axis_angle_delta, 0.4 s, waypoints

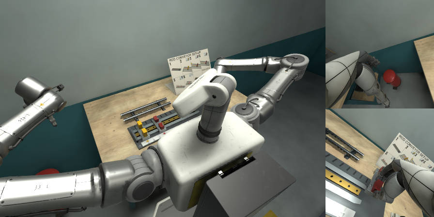R 516 -346 154, 1 0 -100, 100 5 1, 30, tips 15 28 134, 26 73 135, 7 74 135, -11 47 60. L 525 511 299, 0 0 -100, -82 -57 0, 104, tips 9 10 133, 25 -112 135, 7 -113 135, -11 -113 131. Base. Camera -172 264 815, 67 -33 -66, -44 -90 -1

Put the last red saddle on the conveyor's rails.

right position: -3.3 -4.9 -4.0; rotation: 0.03 0.18 -0.98 2.4; gripper: 1.5; thumb: 0.3 3.0 -1.1; index: -0.3 -1.7 -0.5; middle: -0.1 -1.5 -0.6; ring: 0.0 -0.1 0.0
left position: 0.0 0.0 0.0; rotation: -0.11 0.95 -0.29 0.2; thumb: 0.0 0.0 0.0
base: 0.0 0.0 0.0
